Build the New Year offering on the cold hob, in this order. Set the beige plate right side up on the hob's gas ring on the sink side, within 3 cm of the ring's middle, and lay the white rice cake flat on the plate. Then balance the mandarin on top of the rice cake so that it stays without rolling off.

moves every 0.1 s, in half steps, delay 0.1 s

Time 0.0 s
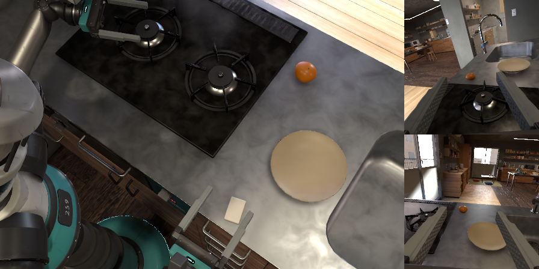C566 R504699304555507583583502445080e422737234 L454706418598507483482514403080e365720370

hold
L506504493504500501500
L517510484510500503492
L533518472517502505500
L547526459526502505493
L556532449531504507500
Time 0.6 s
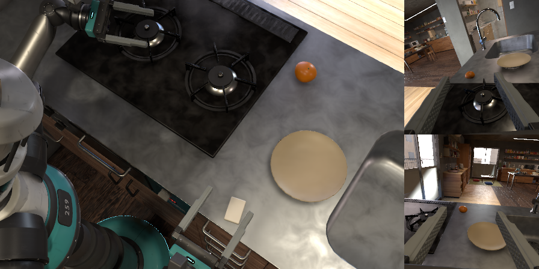C566 R504699304555507583583502445080e422737234 L459709413598511483481523405068e366722368

L561534445535504510494
L564536443535506510500
L562536443535506510493
L562536443535508510500
L562536443535508510494
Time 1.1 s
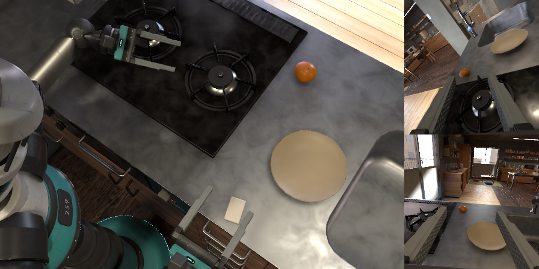C566 R504699304555507583583502445080e422737234 L476718398596524484474551418052e369725365

L562536443535510510500
L562534443535510510494
L562534443535510510500
L562536443533512509493
L562536443532514511500
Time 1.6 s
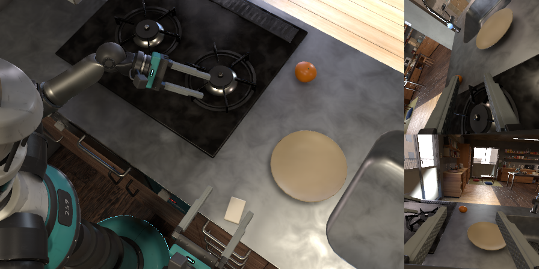C566 R504699304555507583583502445080e422737234 L491727384592536485463570438040e376728368

L561536445532514511494e564522502
L561536445532514511500
L562536443532514511495
L562536443533516509500
L560538444531518509497
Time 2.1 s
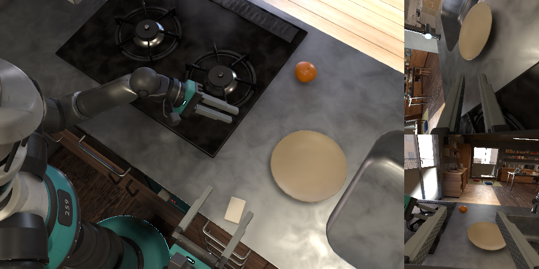C566 R504699304555507583583502445080e422737234 L510737366586549487449581470022e394733368

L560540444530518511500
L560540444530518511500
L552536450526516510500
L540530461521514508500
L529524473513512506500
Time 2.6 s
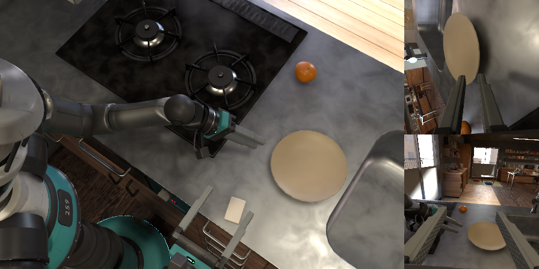C566 R504699304555507583583502445080e422737234 L525748352579560489440580502019e413735365

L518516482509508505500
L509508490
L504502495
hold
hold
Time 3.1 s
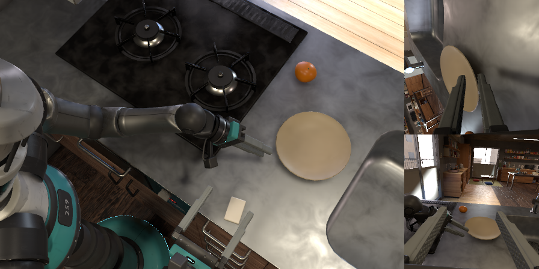C566 R504699304555507583583502445080e422737234 L529751349577563489438578509019e419734364

L499500502
L502500513
L505498526
L510498546
L513502558
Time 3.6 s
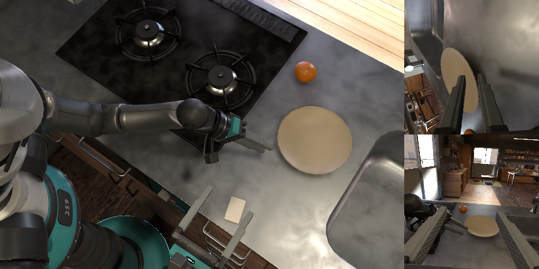C566 R504699304555507583583502445080e422737234 L530750352577563489438578509019e419734365

L519522549
L527538530
L530538511
L530528498
L526516497
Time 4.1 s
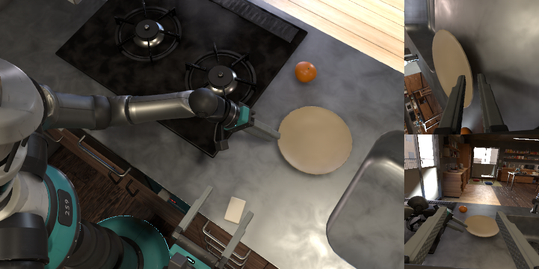C566 R504699304555507583583502445080e422737234 L536757361577563489438578509019e422731369

L520508497
L513506498
L509504498
hold
hold
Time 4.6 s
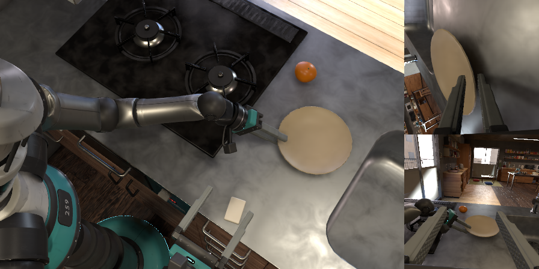C566 R504699304555507583583502445080e422737234 L540759361577563489438578509019e427731367

L500500500500502500481
hold
L500500500
hold
hold
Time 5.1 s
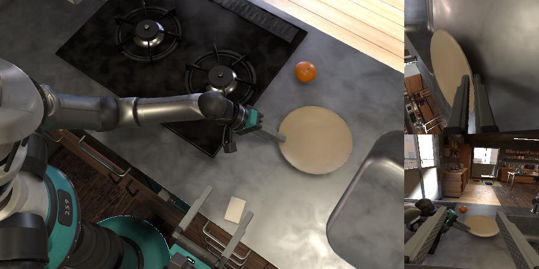C566 R504699304555507583583502445080e422737234 L540760361577563488438578510006e427730368

hold
L499496502
L498486501
L495472503
L490456507
L486448513e490492522
L484456514e488492521
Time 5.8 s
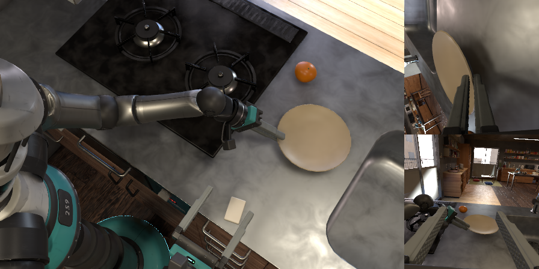C566 R504699304555507583583502445080e422737234 L539755362576564488437577510006e427730369

L487470511e490496514
L493486504e492500506
Le495502503
hold
hold
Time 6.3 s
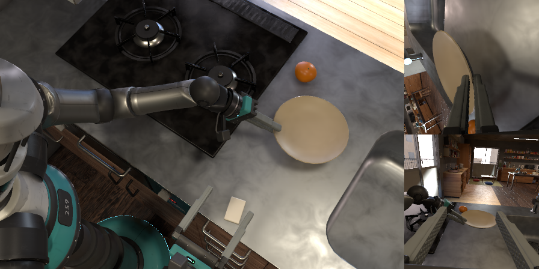C566 R504699304555507583583503445080e422737234 L536748364576564488437577509006e425729372

L500496500
L500496500501500496500
L495490503501498496500
L485480510501496496500
L471468523501492496500
L452462536499488496500
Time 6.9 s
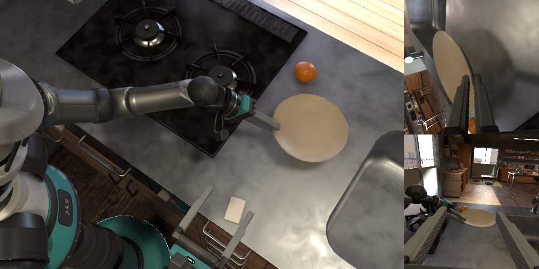C566 R504699304555507583583502445080e422737234 L535746365577563490438578509006e424729373

L432462547502484494500
L418470556504482495500
L409480564504480495500
L406490567502478494500
L406496567502478494500
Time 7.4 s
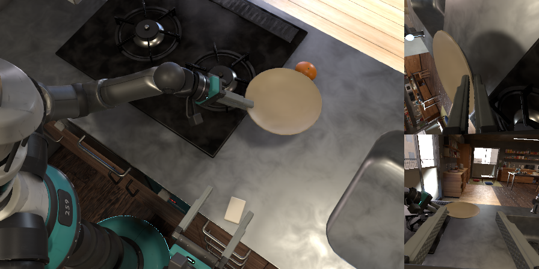C566 R504699304555507583583502445080e422737234 L516738378579561502439579501006e406730377

L406498567504478495500
L407502565505478497500e406484486
L412506560503480497500
L425512551503486497500
L443518540503492497500
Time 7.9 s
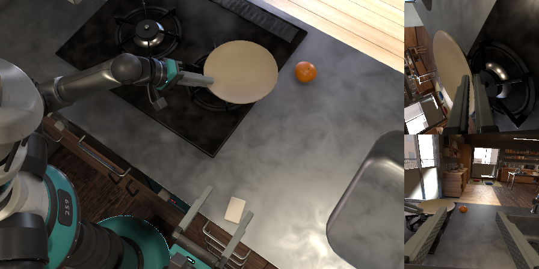C566 R504699304555507583583502445080e422737234 L491739395579558519442581491006e381727374

L461518526502496499500
L475516516
L487510509
L495502505
hold
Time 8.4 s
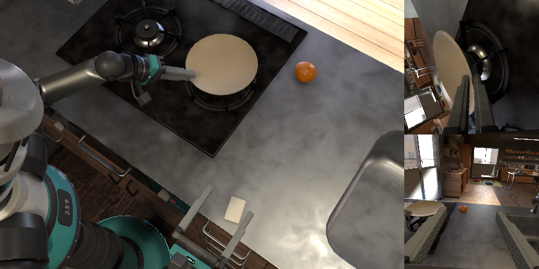C566 R504699304555507583583502445080e422737234 L482743401578558522443581489006e371723371

hold
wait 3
L502498499
hold
hold
hold
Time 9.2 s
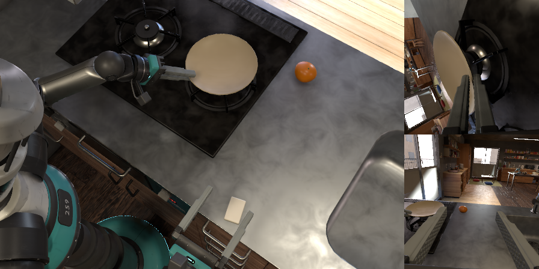C566 R504699304555507583583502445080e422737234 L482743402578558523443581489006e371723371

L498500499
L496504499
L497506497
L497508497
L496508499
L498508499
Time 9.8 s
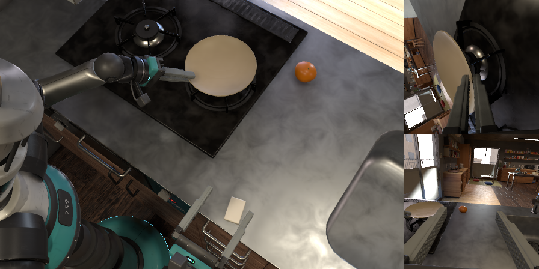C566 R504699304555507583583502445080e422737234 L481745401578558523443581489006e370723370

L499506498
L501506498
L500508500
L500508500
L500498500501500498500
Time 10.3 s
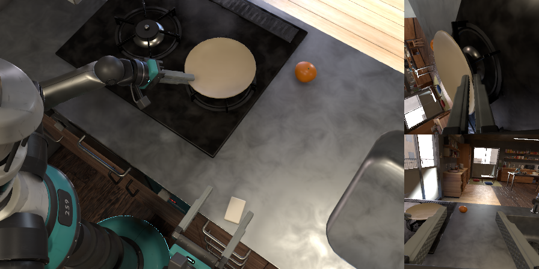C566 R504699304555507583583502445080e422737234 L481747401579557523443582489006e369724369

hold
L500498500
hold
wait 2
L500500500500500500515
L500500500499500502511
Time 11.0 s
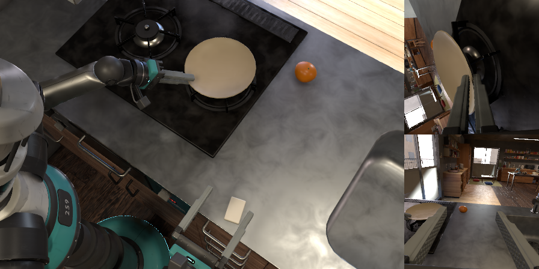C566 R504699304555507583583502445080e422737234 L481747401579557523443582489006e369724369

hold
hold
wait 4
L498500499
L498502499
hold
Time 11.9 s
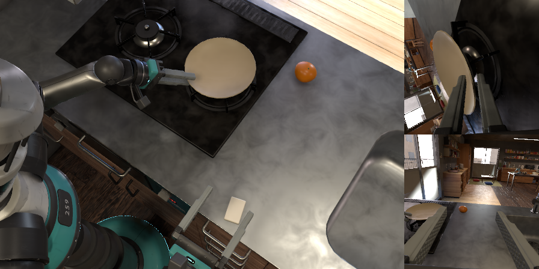C566 R504699304555507583583502445080e422737234 L481747401578558522443581489017e369724369

hold
L487490496
L476478491500500500505
L479470479494498498500
L494468469487496496504
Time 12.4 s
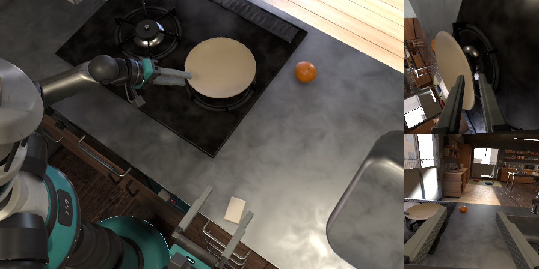C566 R504699304555507583583502445080e422737234 L477744400578558522443581489022e367722368

L529472456477492493500
L561478447467490493507
L575482442462492493500
L569488441464492496507
L558492433464490496500
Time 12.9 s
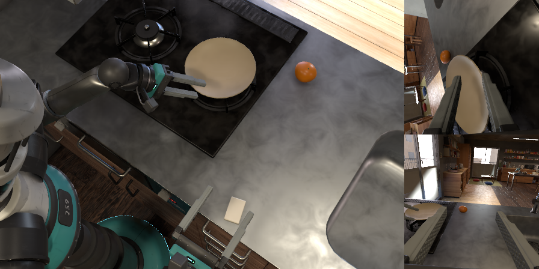C566 R504699304555507583583502445080e422737234 L489738387580558512449578463037e378730365

L550496427462490495509e562528466
L539502422461490497500e547522457
L526508416463490500509
L516512409465492500500
L508516407464492502509
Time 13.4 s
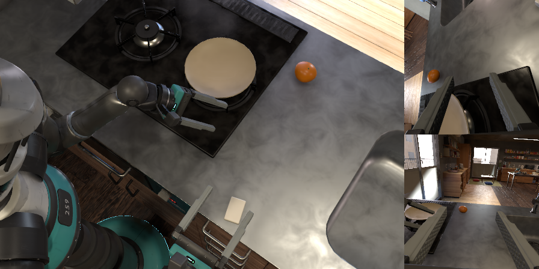C566 R504699304555507583583502445080e422737234 L500738365581559499455560434058e394737355

L504518405462490504500
L503520403462490504508
L503522403463490506500e497496422
L506524406465490507505e495494445
L511528410464490509500e494496476
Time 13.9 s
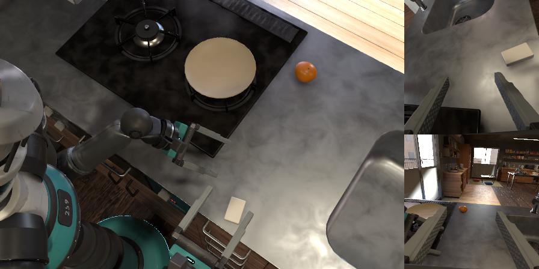C566 R504699304555507583583502445080e422737234 L501743339579560486461532414078e395738333

L514532413464492509500e497498489
L514530427471492508500e503500497
L514526442477494508500e505502505
L513518462484496506500e507500506
L508512477489498503500e505500497
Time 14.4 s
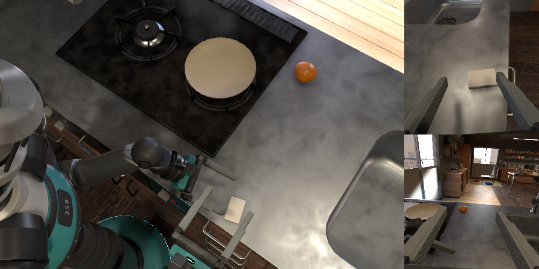C566 R504699304555507583583502445080e422737234 L504751321576560476466506406079e395738329

L503506488
hold
L500500500500500500500
hold
L500502500
L505510495e502502509
L512522487e504502507
